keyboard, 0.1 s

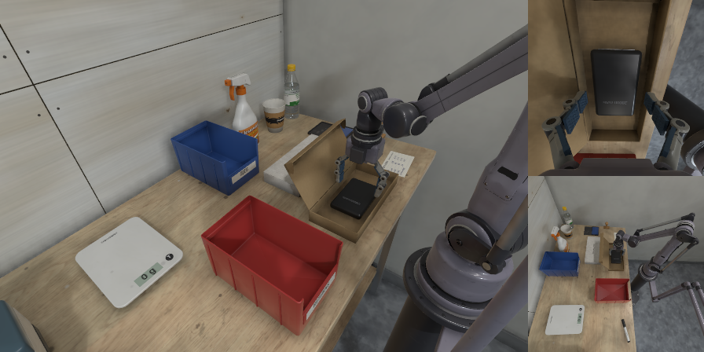R 218 496 584, 1 100 0, 78 0 -63, 93. Camera 552, -4 61 79, 100 6 0

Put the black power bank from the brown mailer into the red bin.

> f4
